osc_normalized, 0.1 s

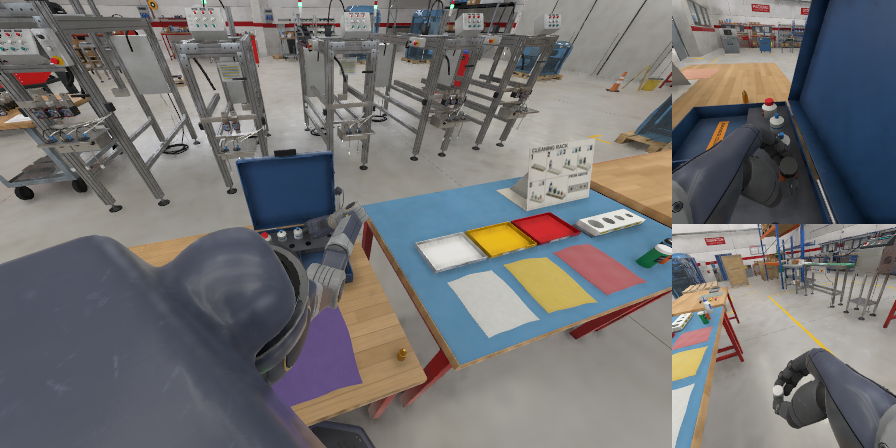R 428 -233 191, 58 33 -74, 50 -87 0, 10, tips 14 34 124, 23 59 125, 6 57 125, -10 43 56, -22 42 50. L 427 659 69, 16 59 -79, 95 -31 -4, 22, tips 15 -28 124, 24 -66 125, 6 -65 125, -10 -43 56, -22 -42 51. Base. Head 52 42. Camera 84 67 704, 46 59 -67, 79 -61 0

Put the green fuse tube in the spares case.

[0.000, 0.000, 0.000, 0.000, 0.000, 0.000, 1.00, 0.000, 0.000, 0.000, 0.000, 0.000, 0.000, 0.000, 0.000, 0.000, 0.000, 0.000, 0.000, 0.000, 0.000, 0.000, 0.003, -0.002, -0.006, 0.000, 0.000, 0.000, 0.85, 0.000, 0.000, 0.000, 0.000, 0.000, 0.000, 0.000, 0.000, 0.000, 0.000, 0.000, 0.000, 0.000, 0.000, 0.000, 0.000, 0.000, 0.000, 0.000, 0.000]
